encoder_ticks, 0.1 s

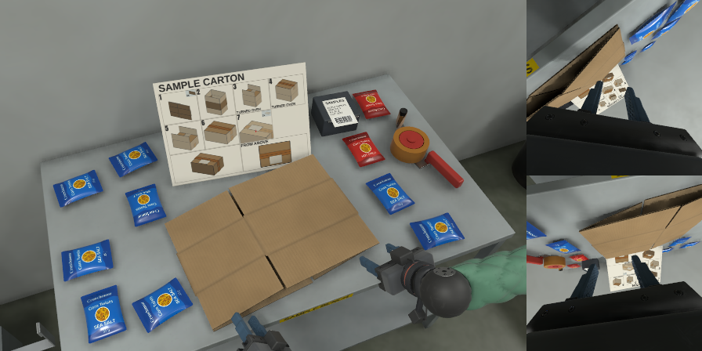R joints 70 39 -81 126 -154 86 -101, 739 -50 180, 77 6 -64, -8 100 0, 60. L joints 47 58 -73 127 -10 -73 39, 741 266 102, 94 11 -33, 16 70 70, 40. Torso joints 634. Base. Camera 396 385 1110, 55 -24 -80, -39 -92 2
2848,2493,1122,3478,291,3030,904,60,2586,2712,1220,3497,1930,1217,2497,40,634,0,0,2048

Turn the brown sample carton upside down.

2848,2493,1122,3478,290,3030,904,60,2587,2706,1194,3489,1868,1230,2444,40,634,0,0,2048
